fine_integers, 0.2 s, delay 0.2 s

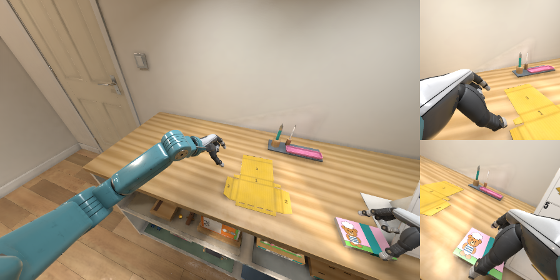R 411 -402 52, 3 38 -92, 100 -9 0, 69, tips 15 -12 123, 15 101 125, 6 44 74. L 569 54 113, 14 -58 -80, -99 -3 -14, 49, tips 15 -3 124, 15 -91 125, 6 -44 74. Base. Head 12 38. Camera 160 18 506, 77 16 -62, 21 -98 0
41121,-40168,5226,-21041,-19219,-4162,6925,1501,-1194,12297,1501,10087,12520,608,4375,7389,56851,5396,11297,19050,-19255,7610,4934,1508,-289,12427,1508,-9094,12507,617,-4351,7427,0,0,0,2105,6645

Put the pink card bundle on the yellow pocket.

41201,-40158,1729,-21046,-19225,-4158,6765,1501,-898,12396,1501,10279,12522,609,4376,7400,56869,5389,11308,19050,-19255,7609,4910,1485,-279,12393,1484,-9057,12508,615,-4353,7440,-8,-3,-4,2083,6649
